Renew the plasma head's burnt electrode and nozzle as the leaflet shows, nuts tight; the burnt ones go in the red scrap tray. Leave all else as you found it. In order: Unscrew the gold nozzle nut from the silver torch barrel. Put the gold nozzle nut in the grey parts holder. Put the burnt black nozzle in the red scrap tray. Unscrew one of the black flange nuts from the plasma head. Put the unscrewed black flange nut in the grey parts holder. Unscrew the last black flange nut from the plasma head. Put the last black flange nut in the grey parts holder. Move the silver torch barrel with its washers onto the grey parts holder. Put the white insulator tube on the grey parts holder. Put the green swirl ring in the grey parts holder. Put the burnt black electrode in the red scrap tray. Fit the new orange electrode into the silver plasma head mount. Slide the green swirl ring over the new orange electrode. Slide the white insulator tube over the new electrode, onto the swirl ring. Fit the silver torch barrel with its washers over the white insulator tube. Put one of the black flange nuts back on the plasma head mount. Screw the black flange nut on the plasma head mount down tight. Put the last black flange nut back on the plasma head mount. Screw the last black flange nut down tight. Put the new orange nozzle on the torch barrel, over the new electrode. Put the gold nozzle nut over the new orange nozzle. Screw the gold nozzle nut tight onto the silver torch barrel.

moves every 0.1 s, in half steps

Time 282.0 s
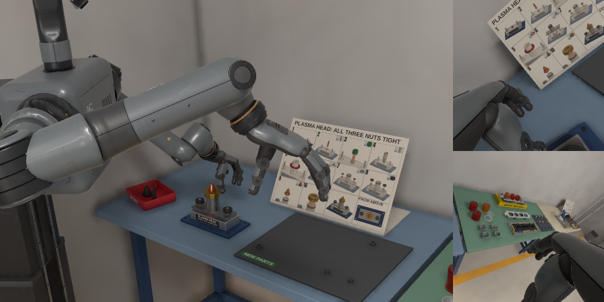C521 R520607473501600500599499490096t517487622i529606623m506607625r482607621e421573427 L491689659501600501436501424056t521486624i527414625m506414625r487460566e395609674

R498498502 L459500477t498510500e476490497
L452502496t497507500
L452504514t495505500
L460504529t494501500
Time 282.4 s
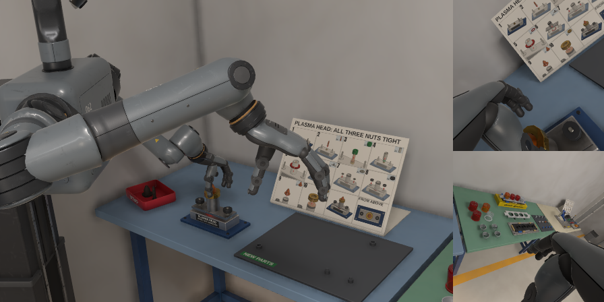C521 R520607473501600500599499490096t517487622i529606623m506607625r482607621e421573427 L481689657501600500436501423069t521499624i527414625m506414625r487460566e389606673

R500498504 L475502541t494497500
L494500548t495494500e490476503
R502500502 L510500546t497492500e503482506
R500502498 L530500536t499491500e517496508
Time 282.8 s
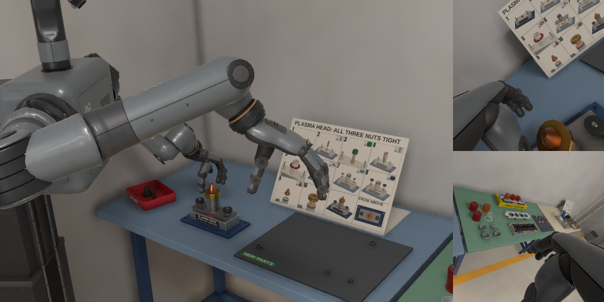C521 R519607474501600500600499490096t517487622i529606623m506607625r482607621e422573427 L478689666500600500436500423069t513499623i527414625m506414625r487460566e385601674

L543500524t501491500e531506510
R502500500 L548500504t504491500
L548500486t506493501
L540498469t508498501
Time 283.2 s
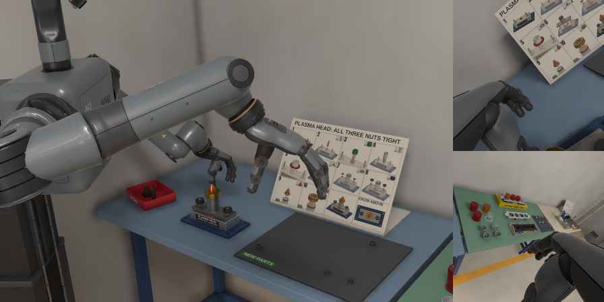C521 R519607474501600500600499490096t517487622i529606623m506607625r482607621e422573427 L487689668500600500435501424056t511486622i527414625m506414625r487460566e392604675

L528498455t508503501
L506498450t506506501
L490498454t503508501e504512497
L472500466t501509500e490500497
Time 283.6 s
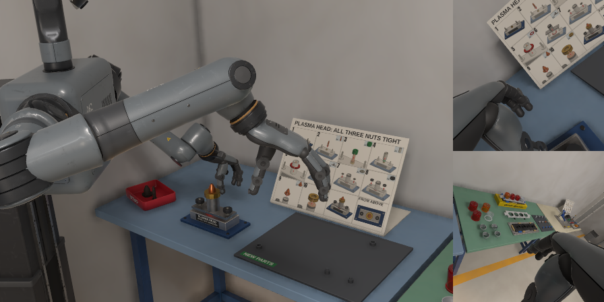C521 R520607473501600500599499490096t517487622i529606623m506607625r482607621e421573427 L490689658501600501436501423057t521487624i527414625m506414625r487460566e396608675

L460502481t498508500e476490497
R500500502 L454502498t496506500
R500500502 L454502514t494505500
L462502530t493501500
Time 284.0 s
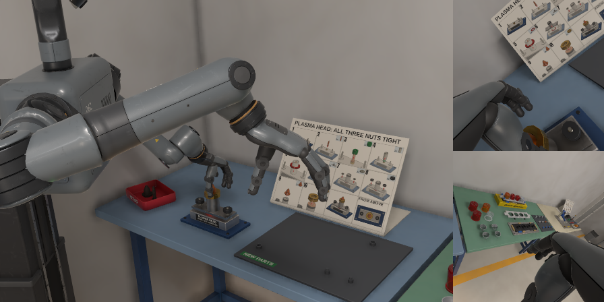C521 R520607473501600500599499490096t517487622i529606623m506607625r482607621e421573427 L482689656501600500436501423068t521498624i527414625m506414625r487460566e390605674

L472502543t493497499
L492502549t495494500e490474503
L512502546t497492500e503484506
R502500498 L532500534t500493500e519496508
